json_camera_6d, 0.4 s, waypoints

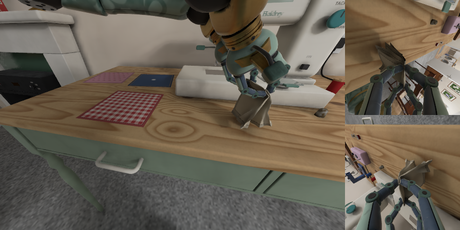R 147 -38 188, 65 53 54, -76 47 45, 0, tips 0 -10 97, 0 1 97. L 155 -68 235, 58 80 16, 76 -47 -46, 0, tips 0 7 96, 0 -3 95. Camera 168, 0 -83 -56
{"right": {"position": [0.147, -0.038, 0.188], "rotation": [0.013, 0.707, -0.707, -0.758, 0.468, 0.454], "gripper": 0.000, "thumb": [0.000, -0.010, 0.097], "index": [0.000, 0.001, 0.097]}, "left": {"position": [0.155, -0.068, 0.235], "rotation": [0.289, -0.388, 0.875, 0.758, -0.466, -0.456], "gripper": 0.000, "thumb": [0.000, 0.007, 0.096], "index": [0.000, -0.003, 0.095]}}

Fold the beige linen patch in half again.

{"right": {"position": [0.147, -0.038, 0.188], "rotation": [0.013, 0.707, -0.707, -0.759, 0.467, 0.453], "gripper": 0.001, "thumb": [0.000, -0.004, 0.094], "index": [0.000, -0.006, 0.092]}, "left": {"position": [0.154, -0.069, 0.235], "rotation": [0.288, -0.389, 0.875, 0.759, -0.465, -0.456], "gripper": 0.000, "thumb": [0.000, -0.002, 0.091], "index": [0.000, 0.008, 0.089]}}
